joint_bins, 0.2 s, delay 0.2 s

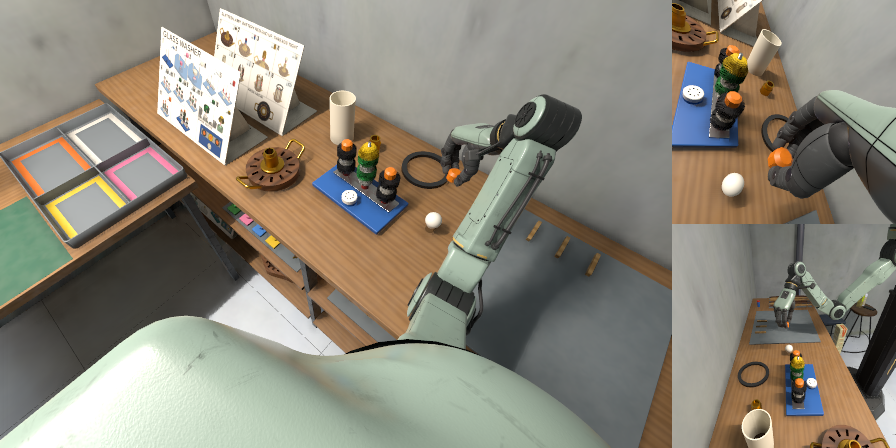R joints -8 38 102 27 -110 -30, 659 185 221, 0 -1 -100, 59 81 -1, 22, tips 20 35 148, 31 76 150, 7 76 150, -13 52 68. Torso joints 658. Base. Camera 83 47 767, 42 38 -82, 67 -74 0

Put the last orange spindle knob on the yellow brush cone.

113 136 114 129 130 123 15 128 128 128 128 128 128 128 128 128 128 128 128 128 128 128 128
